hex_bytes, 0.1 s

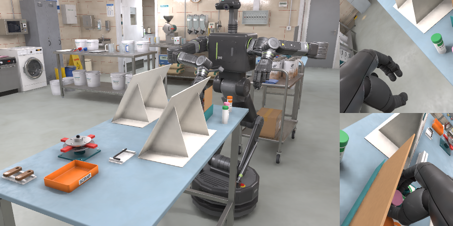R 163 429 1571, 0 100 0, -38 0 -93, 26, tips 14 26 124, 24 67 125, 6 67 125, -10 43 56, -22 41 51. L 453 328 1506, 0 100 0, 52 0 85, 31, tips 15 -24 124, 24 -70 125, 6 -69 125, -10 -40 66, -21 -39 60. Base. Camera 1380, 0 30 95, 100 1 0

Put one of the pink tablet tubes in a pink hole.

800800800800800800B417FF7EE8018008008007FF80F800800800800800800800800800800800800800AF8800800800800800800800800800800800800800800800800800800
